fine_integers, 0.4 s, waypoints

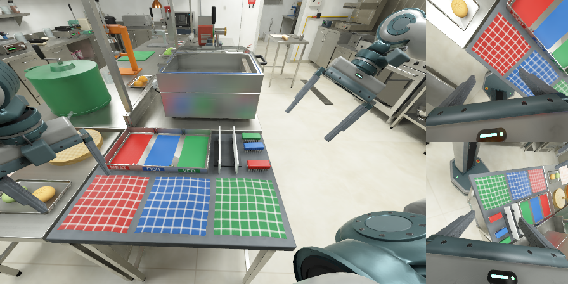R 375 -467 263, 8 52 -85, 76 51 39, 128. L 481 170 194, 0 0 -100, 38 -92 0, 128. Base. Camera 130 -37 542, 68 -32 -66, -42 -91 0
37481,-46659,26336,-12499,-25966,-7845,12800,48110,16974,19387,-30797,-6118,-19,12800,0,0,0

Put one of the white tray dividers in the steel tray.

43452,-40073,20003,-11641,-23851,-9062,12800,48138,16967,19410,-30795,-6119,-23,12800,29,2,4
